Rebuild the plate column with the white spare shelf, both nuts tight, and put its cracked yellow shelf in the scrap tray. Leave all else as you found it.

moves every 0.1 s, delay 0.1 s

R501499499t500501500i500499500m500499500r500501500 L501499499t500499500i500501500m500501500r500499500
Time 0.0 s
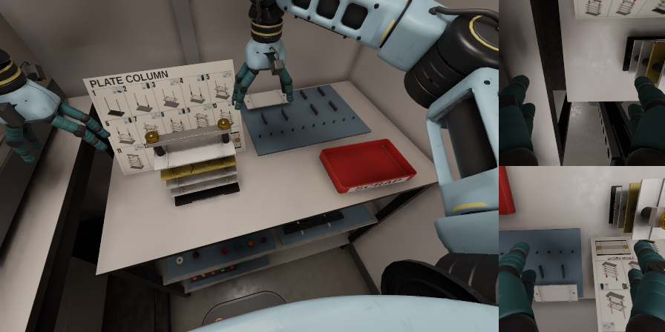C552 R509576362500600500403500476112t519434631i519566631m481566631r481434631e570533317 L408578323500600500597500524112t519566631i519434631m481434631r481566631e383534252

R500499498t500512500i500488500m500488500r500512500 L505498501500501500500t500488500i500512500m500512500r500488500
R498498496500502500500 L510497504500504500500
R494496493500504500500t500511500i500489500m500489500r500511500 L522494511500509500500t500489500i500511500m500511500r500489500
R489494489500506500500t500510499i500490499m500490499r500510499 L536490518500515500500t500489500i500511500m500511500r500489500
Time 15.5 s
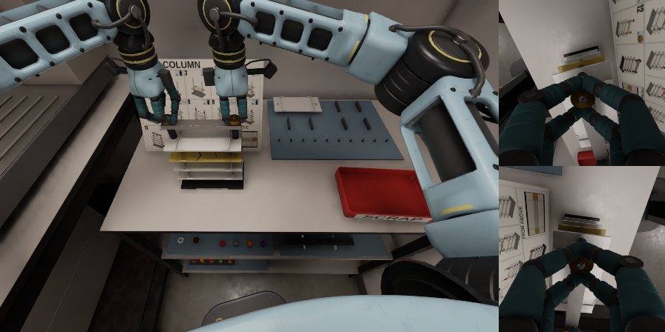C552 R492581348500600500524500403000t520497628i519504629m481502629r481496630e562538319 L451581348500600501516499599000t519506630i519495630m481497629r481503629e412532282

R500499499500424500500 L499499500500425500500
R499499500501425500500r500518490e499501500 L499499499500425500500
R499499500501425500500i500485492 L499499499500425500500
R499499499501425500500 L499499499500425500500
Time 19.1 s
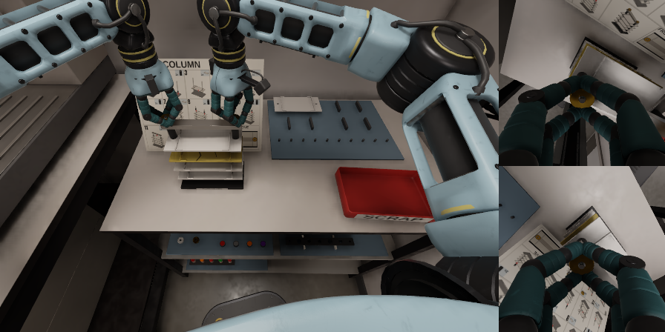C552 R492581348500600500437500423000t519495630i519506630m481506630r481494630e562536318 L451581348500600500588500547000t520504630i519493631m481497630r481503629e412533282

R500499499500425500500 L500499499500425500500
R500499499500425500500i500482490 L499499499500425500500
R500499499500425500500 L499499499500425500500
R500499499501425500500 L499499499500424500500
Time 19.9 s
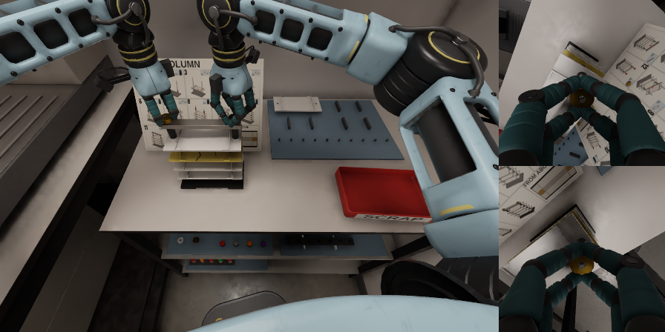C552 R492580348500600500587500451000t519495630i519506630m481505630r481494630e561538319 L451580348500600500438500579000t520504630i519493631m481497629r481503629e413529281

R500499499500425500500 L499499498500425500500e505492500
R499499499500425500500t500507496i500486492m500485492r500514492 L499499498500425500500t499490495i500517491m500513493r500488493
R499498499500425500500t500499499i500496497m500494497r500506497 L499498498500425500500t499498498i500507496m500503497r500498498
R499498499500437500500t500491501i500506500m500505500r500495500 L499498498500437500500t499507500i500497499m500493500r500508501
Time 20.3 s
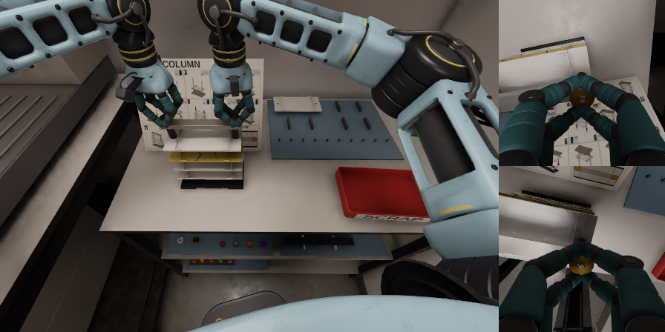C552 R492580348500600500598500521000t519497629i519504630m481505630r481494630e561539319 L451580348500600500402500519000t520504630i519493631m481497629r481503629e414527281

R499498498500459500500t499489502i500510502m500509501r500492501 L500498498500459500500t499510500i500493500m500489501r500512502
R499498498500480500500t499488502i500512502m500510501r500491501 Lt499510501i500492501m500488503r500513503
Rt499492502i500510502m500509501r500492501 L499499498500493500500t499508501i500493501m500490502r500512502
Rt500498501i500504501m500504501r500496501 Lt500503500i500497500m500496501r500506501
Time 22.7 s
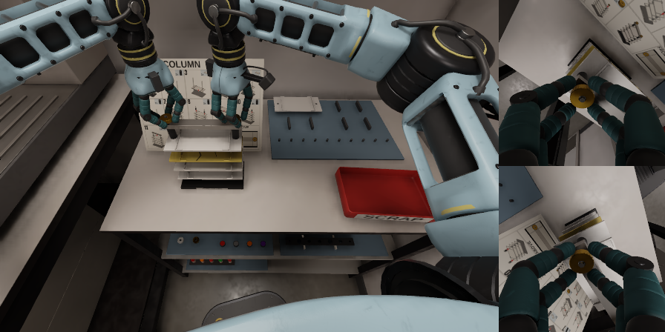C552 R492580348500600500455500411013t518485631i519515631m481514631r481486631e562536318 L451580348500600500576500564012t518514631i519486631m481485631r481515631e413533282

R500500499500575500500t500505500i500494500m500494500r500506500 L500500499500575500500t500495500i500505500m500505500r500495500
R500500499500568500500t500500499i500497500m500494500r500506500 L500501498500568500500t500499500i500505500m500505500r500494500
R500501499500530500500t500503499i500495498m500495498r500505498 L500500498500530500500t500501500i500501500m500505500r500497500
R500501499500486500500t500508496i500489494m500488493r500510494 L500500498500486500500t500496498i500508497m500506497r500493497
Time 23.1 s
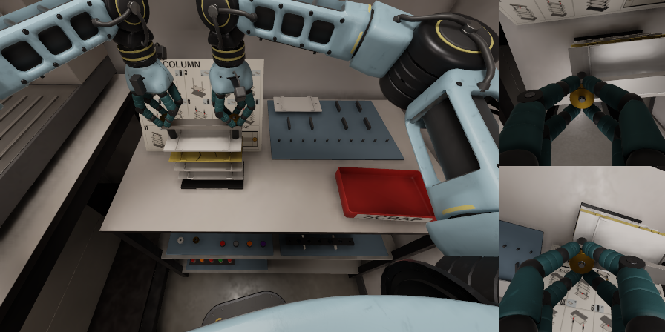C552 R492580348500600500402500481001t519490631i519508632m481508632r481492632e562534318 L451580348500600500598500479001t519508631i519491632m481492631r481509632e413535282

R500500499500449500500t500511495i500484491m500484490r500515491 L500500498500449500500t500491496i500515493m500513493r500486493e502496500
R500500499500432500500t500509496i500487493m500487493r500513493 L500500499500432500500t500488494i500518490m500516490r500483490
R500499499500427500500t500509496i500485492m500485492r500515492 L500499499501426500500t500488494i500517490m500517490r500483490
R501499499500425500500t499509495i500484491m500484491r500517491 L501499498501425500500t499489495i500517491r500483491
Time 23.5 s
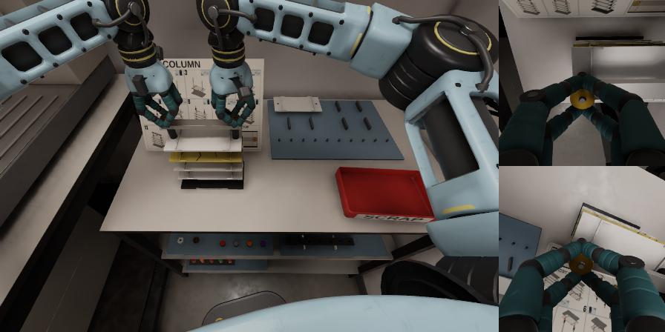C552 R492580348500600500407500463000t519493630i519506630m481505630r481493630e562535318 L451580348500600500600500498000t519507630i519494631m481494631r481507631e413534282

R501499499500424500500t499510496i500483491m500483491 L500498499500425500500m500517491r500483491
R500499499500424500500 L500499499500425500500
R500499499500424500500 L500499499500425500500
R500499500500425500500r500517491 L500499499500425500500
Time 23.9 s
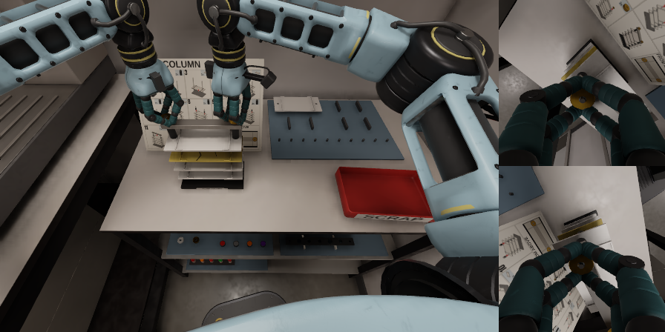C552 R492580348500600500473500404000t519494630i519506630m481505630r481494630e562536319 L451580348500600500562500578000t519506630i519495630m481495630r481506630e413533282

R500499500500425500500e499501500 L500499499500425500500e504492500
R500499500500425500500 L500499499500424500500
R500499499500425501500m500482490 L500499499500424500500
R500499499500425501500i500482490r500517491 L499499499500424500500
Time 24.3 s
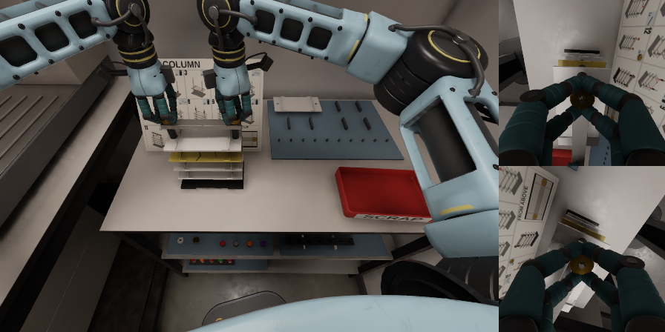C552 R492580348500600500552500415000t519495630i519506630m481505630r481494630e561537319 L451581348500600500486500599000t519506630i519495630m481494630r481505630e413531281

R500499499500425501500 L499499499500425500500
R499499499501424500500 L499499499500425500500
R499499499501424500500 L499499499500425500500
R499499499500425500500 L499499498500425500500i500517491r500484491
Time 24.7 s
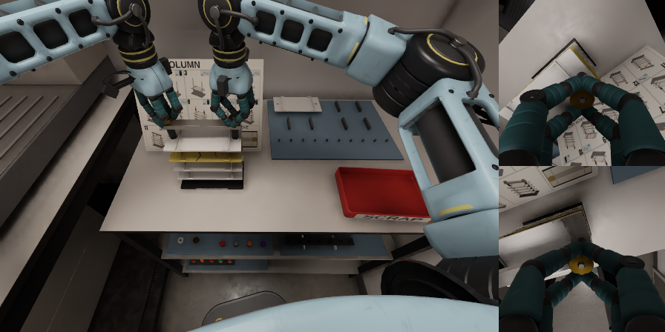C552 R492580348500600500598500480000t519494630i519506630m481505630r481494630e561539319 L451581348500600500418499557000t519505630i519495630m481494630r481505630e413529281

R499499499500425500500t499505497i500488494m500488494r500511494 L499498498500425500500t500494497i500511494m500511494r500489494
R499498499500432500500t499497500i500500499m500500499r500500499 L499498498500432500500t500502500i500500499m500500499r500500499
R499498499500470500500t499492501i500508500m500508500r500492500 L499498498500470500500t499508501i500492501m500492501r500508501e504496500
R499499499500514500500t499492502i500509501m500509501r500492501 L499499498500514500500t499508501i500491501m500492501r500510501
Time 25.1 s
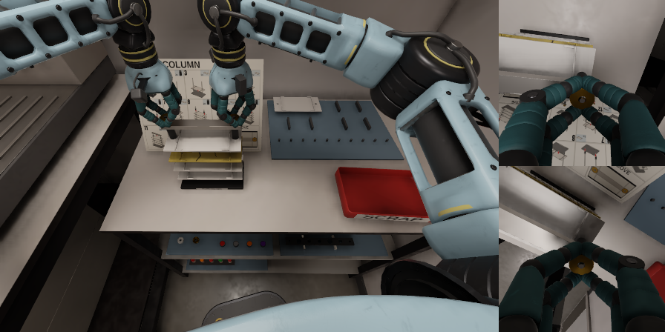C552 R492580348500600500582500557000t519493630i519506630m481506630r481493630e561540319 L451580348499600500402499480000t519506630i519494630m481494630r481506630e414527281

R499499499500551500500t500492502i500509501m500510501r500492501 L499499498500551500500t499507501i500490501m500493501r500510501
R500499499500568500500t500496501i500505501m500507501 L500499498500568499500i500492500m500495500
R501499499500574500500t500499500i500502500m500502500r500498500 L500500499500573500500t500501500i500497500m500498500r500502500
R501499498500575500500m500499500e500494499 L501500499500575500500i500501500r500499500
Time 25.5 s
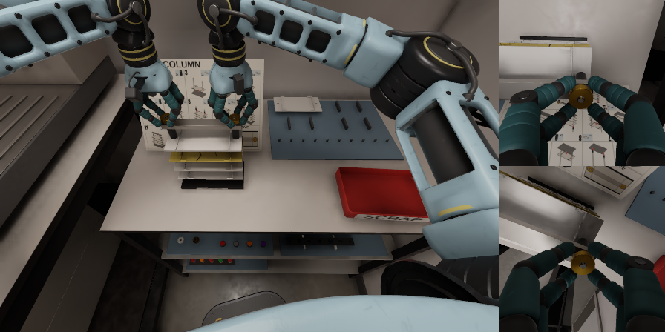C552 R492580348500600500595500531014t519484632i519515631m481516631r481485631e561540319 L451580348499600500400499509014t518515631i519485631m481486631r481516631e414527281

R501500498500575500500i500499500r500501500 L501499499500575500500i500502500
R500500498500575500500 L501499498500575500500
R500500499501575500500 L500499498500575500500
R500499499500575500500 L500500498500575500500
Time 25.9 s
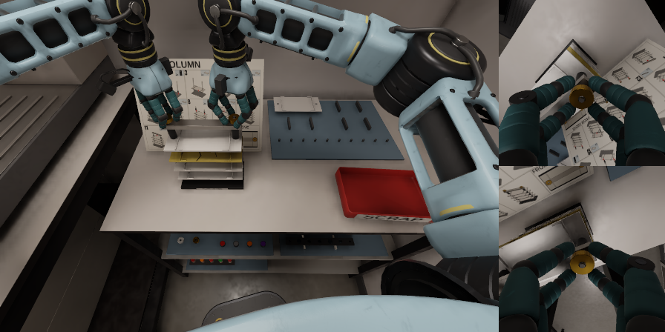C552 R492580348500600500588500452014t518485631i519515631m481515631r481485631e562538319 L451580348500600500438500579013t518515631i519485631m481485631r481515631e413530281

R500499498500575500500 L500500499500575500500
R500499498500575500500 L500500499500575500500
R500499498500575500500 L500499499500575500500
R500499499500575500500 L500499498501575500500
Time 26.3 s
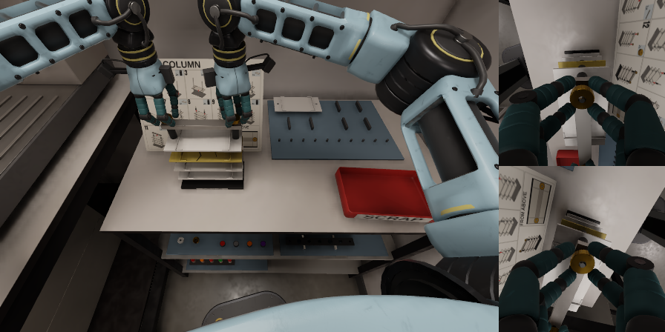C552 R492580348500600500524500403013t518485631i519514631m481515631r481485631e562537318 L451580348500600500515500599013t518515631i519485631m481485631r481515631e413532282

R500499499500575500500 L500499498501575500500e500503501
R500500499500575500500t500506500i500495500m500495500r500505500 L500499498501575500500t500495500i500505500m500505500r500495500
R500500499500575500500e498492498 L500500499500575500500
R501500499500575500500t500506500i500495500m500495500r500505500 L500500499500575500500t500495500i500505500m500505500r500495500
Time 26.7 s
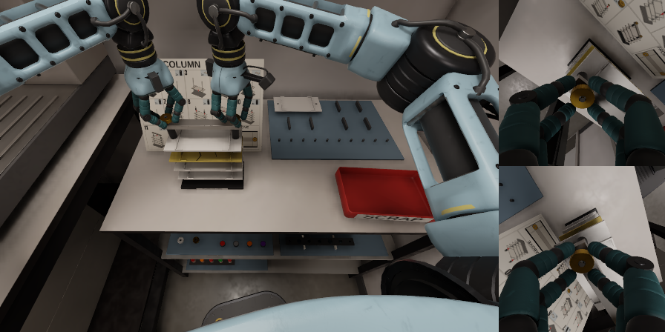C552 R492580348500600501446500416012t518486631i519514631m481514631r481486631e562536318 L451580348500600500583500556012t518514631i519486631m481485631r481514631e413533282

R501499499500575500500t500500499i500495500m500494500r500505500 L500500499500575500500t500495500i500505500m500505500r500495500
R500500499500568500500i500500499m500495500r500505500 L500500498500568500500t501500500i500505500m500505500r500501500
R499500499500530500500t500501500i500499500r500501500 L500500498500530500500t500501500i500501500m500505500r500501500
R500500499500486500500t500507498i500492497m500493496r500506497 L500500499500486500500t500497499i500505498m500503498r500495498
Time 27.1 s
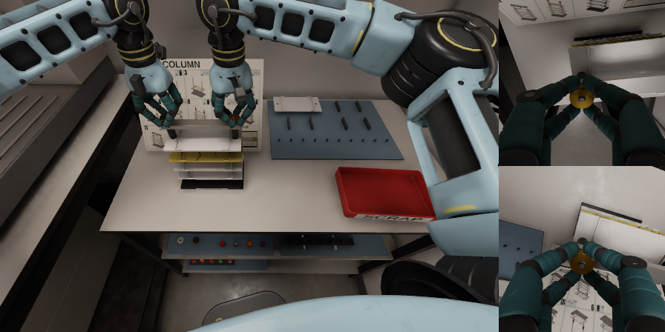C552 R492580348501600500402501481004t518489631i519509631m481508632r481492631e561533318 L451580348500600500598500479001t519508631i519491632m481492631r481510631e412534282

R501499498500449500500t500512495i500485493m500487492r500513493 L501500498500450500500t499491497i500511494m500509495r500487495
R501499498500432500500t500514494i500483491m500484491r500516491 L501500498500432500500t500487495i500517491m500515492r500481492
R500499499500427500500i500482491m500484491r500517491 L500499498500426500500t500487494i500518490m500517491r500481491e502494499
R500499499500425500500i500483491r500517491 L500499498500425500500
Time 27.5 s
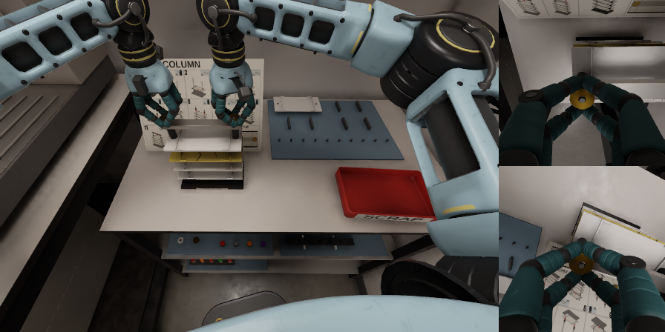C552 R492580348501600500412501453000t519494629i519507630m481505630r481493630e562534318 L451580348500600500600500508000t519506630i519493630m481494630r481507630e413534282

R500498499500425500500 L500499498500425500500i500518491m500517491r500483491
R500499499500425500500t499509495 L500499499500425500500
R500499499500425500500 L500499499500425500500
R500499499500425500500 L500499499500425500500
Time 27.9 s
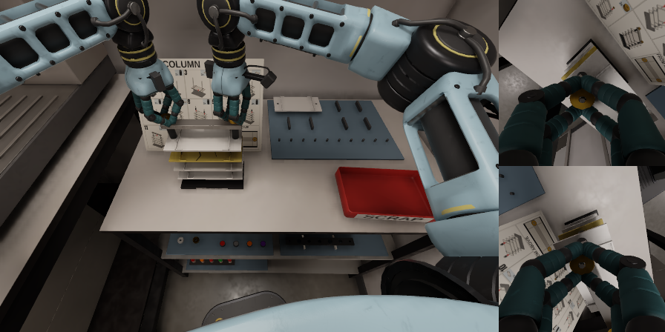C552 R492580348500600500473500404000t519495629i519506630m481505630r481494630e562536318 L451580348500600500562500578000t520505630i519494630m481494630r481506630e413532282

R500498499500424500500 L500499499500425500500
R500498499500424500500 L500499499500425501500
R500499499500425500500 L500499499500424501500
R500499499500425500500 L499499499500424500500e505492500
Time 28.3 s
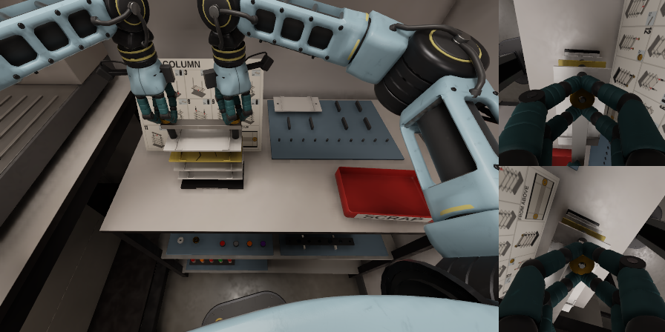C552 R492580348500600500552500415000t519495629i519506630m481505630r481494630e561537319 L451580348500600500486500599000t520505630i519494630m481494630r481506630e413531281

R500499499500425500500 L499499499500424500500
R500499499500425500500i500483491 L499499498500425500500
R500499499500425501500 L499499498500425500500
R500499499500425501500t500509496 L499499498500425500500
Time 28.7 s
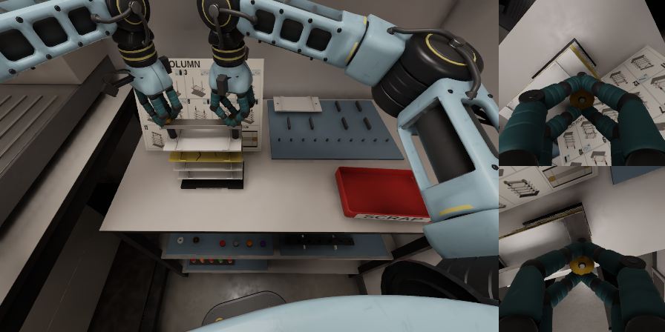C552 R492580348500600500598500480000t519495629i519506630m481505630r481494630e561539319 L451580348500600500418500557000t520505630i519494630m481494630r481506630e414528281

R500499499500425501500t500505498i500489494m500490495r500511494 L499499498500425500500t499494497i500512494m500511494r500489494
R500499499500428500500t500496501i500500499m500501499r500500499 L499499498500428500500t499503499i500500498m500500498r500500498
R500499499501447500500t499491502i500507501m500509501r500493501 L499499498500447500500t499509501i500492501m500492501r500508501
Rt499491502i500508501m500510501r500493501 Li500491501m500492501r500509501
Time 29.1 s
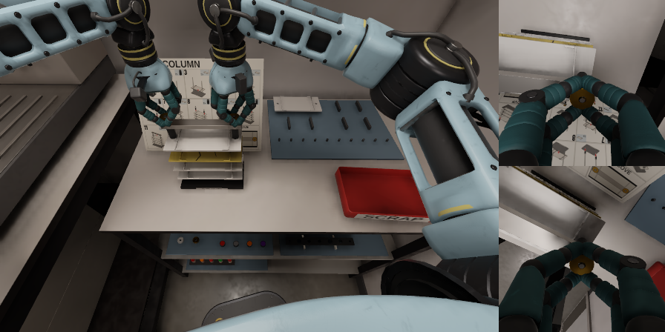C552 R492580348500600499582501557000t519494629i519507630m481505630r481493630e561540319 L451580348500600500402500479000t519506630i519494630m481493630r481506630e414526280

R499499499500488500500t499492501i500508501m500511502r500493501 L500499498500488500500t499507501i500491501m500492501r500510501
Rt500496500r500494500 Lm500494501r500506501
Rt500499500i500502500m500502500r500498500 Lt500501500i500498500m500498500r500502500
Rm500499500 L500499499i500501500r500499500
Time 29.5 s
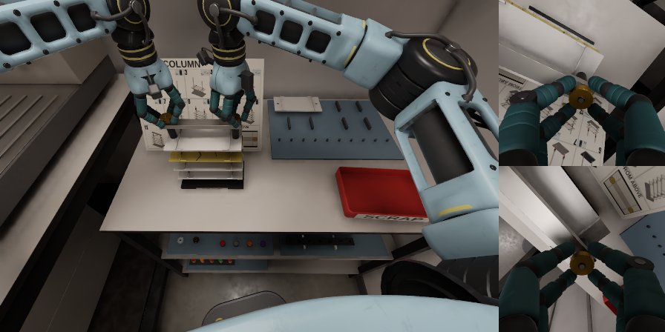C552 R492580348500600500564500577014t518485631i519515631m481516631r481485631e561540319 L451580348500600500411500454014t518515631i519485631m481485631r481516631e415526280

Rt500501500i500499500r500501500 Lm500501500
R501499498500512500500 L500499499500512500500i500501500
R501499498501534500500e499496500 L500499499500534500500m500501500
R501499499501555500500 L500500499500555500500
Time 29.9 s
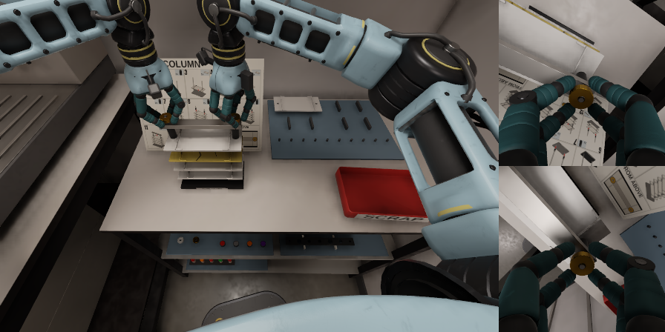C552 R492580348500600499565501576014t518485631i519515631m481515631r481485631e561540319 L451580348500600500410499456013t518515631i519485631m481485631r481515631e415526280

R500499499501568500500 L501499498500568500500
R500500499500573500500 L500500498500573500500
R500500498500574500500 L500500498500575500500
R500500498500575500500 L500500499500575500500
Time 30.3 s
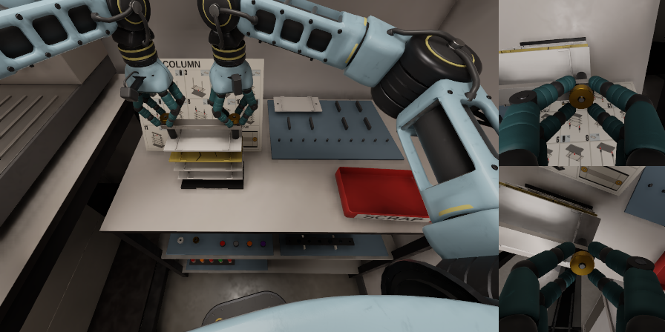C552 R492580348500600500598500521013t518485631i519515631m481515631r481485631e561539319 L451580348500600500402500519013t518515631i519485631m481485631r481515631e414528281

R501499498500575500500 L501500498500575500500
R501499499500575500500 L501499498500575500500
R501499499500575500500e499494499 L500499498500575500500e500504502
R500499499500575500500 L500499499500575500500
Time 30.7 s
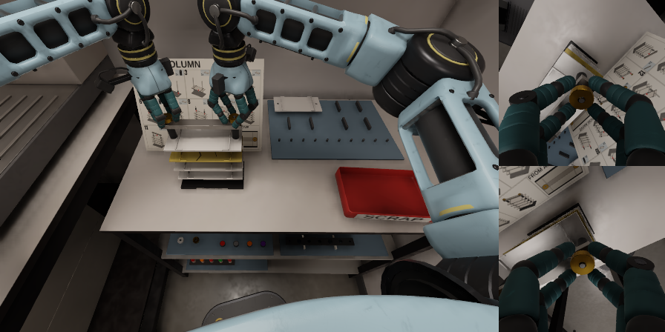C552 R492580348500600500582500443013t518485631i519514631m481515631r481485631e562538319 L451580348500600500446500584013t518515631i519485631m481485631r481515631e413530281

R500499499500575500500 L500500499500575500500
R500500498500575500500 L500500499500575500500
R500500498500575500500 L500500498500575500500
R500499499500575500500 L500499498500575500500
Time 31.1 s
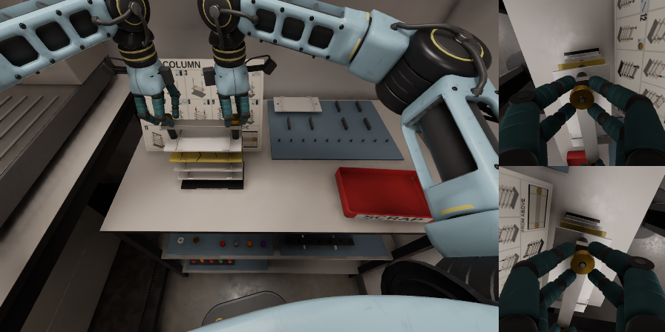C552 R492580348500600500515500401013t518485631i519514631m481515631r481485631e562537318 L451580348500600500525500597013t518515631i519485631m481485631r481515631e413532282

R500499499500576500500 L500499498500575499500
R500499499500576500500t500505500i500495500m500495500r500505500 L500499499500575499500t500495500i500505500m500505500r500496500
R500500498500575500500 L500500499500575500500
R501500498500575500500t500505500i500495500m500495500 L500500499501575500500t500495500i500505500m500505500r500496500
